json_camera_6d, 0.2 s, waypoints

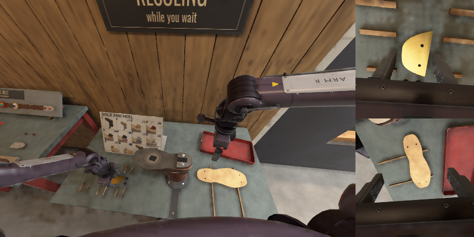R 165 118 512, 1 68 73, 29 -70 65, 110. L -384 369 723, 0 68 74, 10 -73 67, 62. Base. Camera 801, 0 -68 -74
{"right": {"position": [0.165, 0.118, 0.512], "rotation": [-0.957, -0.209, 0.201, 0.291, -0.702, 0.650], "gripper": 0.110}, "left": {"position": [-0.384, 0.369, 0.723], "rotation": [-0.995, -0.073, 0.062, 0.096, -0.732, 0.675], "gripper": 0.062}, "base": [0.000, 0.000, 0.000]}

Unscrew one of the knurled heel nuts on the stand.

{"right": {"position": [0.124, 0.124, 0.515], "rotation": [-0.942, -0.244, 0.231, 0.336, -0.693, 0.637], "gripper": 0.070}, "left": {"position": [-0.384, 0.354, 0.709], "rotation": [-0.995, -0.072, 0.063, 0.096, -0.732, 0.674], "gripper": 0.062}, "base": [0.000, 0.000, 0.000]}
